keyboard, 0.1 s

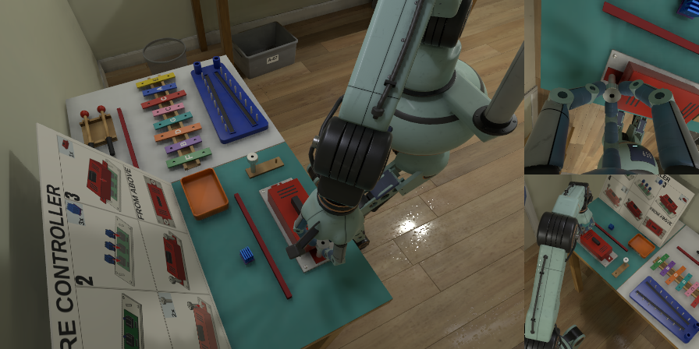R 103 548 249, 0 100 0, -28 0 96, 19, tips 0 -17 147, 15 10 147, -15 8 147. Camera 1420, -1 81 59, 100 1 0

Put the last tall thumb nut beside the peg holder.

> d1 q11 x15
